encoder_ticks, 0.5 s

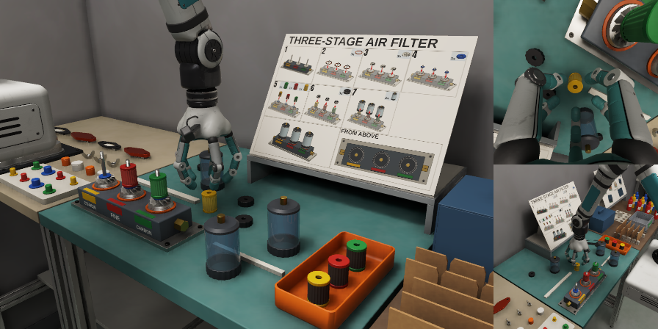R joints 3 37 120 -1 23 -67, 497 -23 74, -1 -1 -100, 43 90 -1, 58, tips 0 -37 146, 35 -12 147, 22 30 147, -22 30 146, -35 -11 147. Torso joints 805. Base. Camera -79 -615 391, 72 61 -33, 64 -77 -3
2081,2463,3416,2038,2315,1291,58,0,-37,146,35,-12,147,22,30,147,-22,30,146,-35,-11,147,805,0,0,2048

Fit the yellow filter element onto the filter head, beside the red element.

2082,2472,3415,2046,2305,1283,58,0,-37,146,35,-12,147,22,30,147,-22,30,146,-34,-11,147,805,0,0,2048
